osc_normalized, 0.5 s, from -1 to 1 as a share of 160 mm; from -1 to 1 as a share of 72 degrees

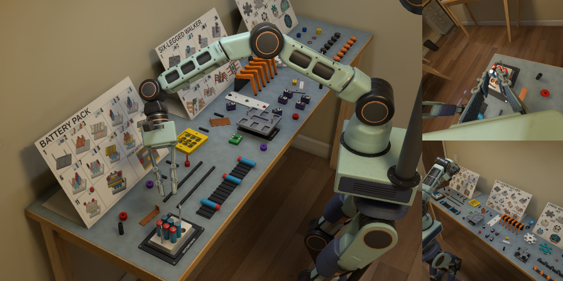R 549 333 159, -35 66 -67, 92 38 -12, 21. Base. Camera 150 1352 1173, 21 -76 -61, -96 -26 1

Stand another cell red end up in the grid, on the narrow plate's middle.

[-0.108, -0.334, -0.079, -0.167, 0.135, -0.199, 0.70, 0.000, 0.000, 0.000]
